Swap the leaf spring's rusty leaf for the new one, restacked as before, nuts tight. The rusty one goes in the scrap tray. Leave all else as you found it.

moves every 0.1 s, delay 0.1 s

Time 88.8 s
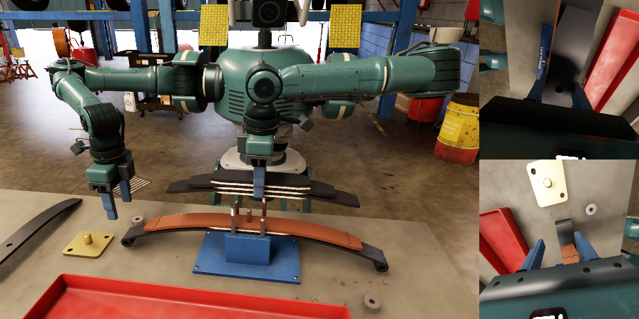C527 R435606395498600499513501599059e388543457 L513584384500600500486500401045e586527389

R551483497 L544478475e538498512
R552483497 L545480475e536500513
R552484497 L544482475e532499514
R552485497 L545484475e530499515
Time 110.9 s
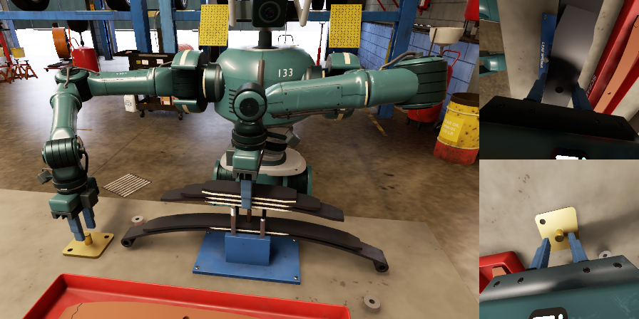C527 R407628398499600499513501599036e385550468 L506595389500600501481501402045e580532387

R500516501 L500506502500496500500e498504499
R500509501 L500505501e498501500
R500503501500500501472 L500506500e498501500
L500508501e498505499
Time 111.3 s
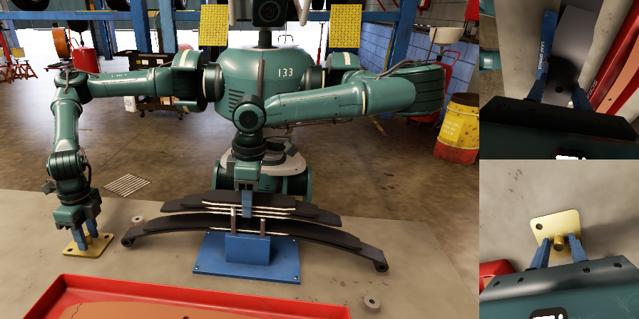C527 R407635398499600499513501599036e385552466 L506601389500600500487500401045e580534386

L500509501e498505499
L500508501e499505499
L500506501e499505499
L500500501e498501500
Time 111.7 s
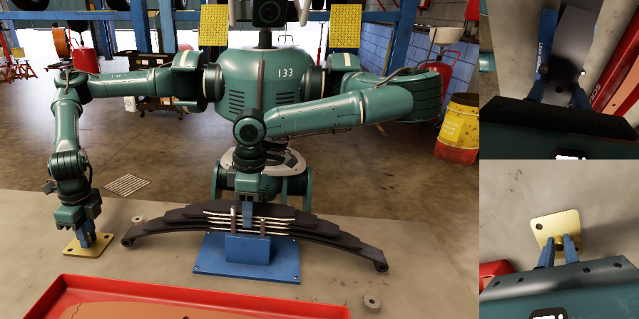C527 R407635398498600499513501599018e385552466 L506608389500600500486500401045e579538386

Le500500500
Le500500500
Le500499500
Le498498500
